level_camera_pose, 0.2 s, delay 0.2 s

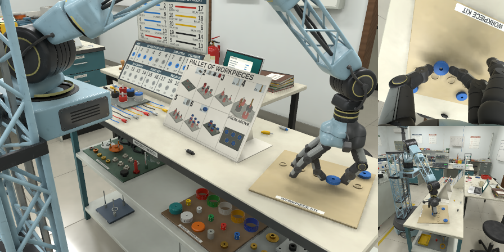R 408 518 809, 0 100 0, -94 0 33, 36, tips 0 -30 176, 30 109 168, 0 29 178, -30 109 169. Base. Camera 566, 0 41 91, 100 1 0
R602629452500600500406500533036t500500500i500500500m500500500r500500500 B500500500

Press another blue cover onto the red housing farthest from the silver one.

R601619453500600501406500533020t500503499i500501501m500496499r500501499
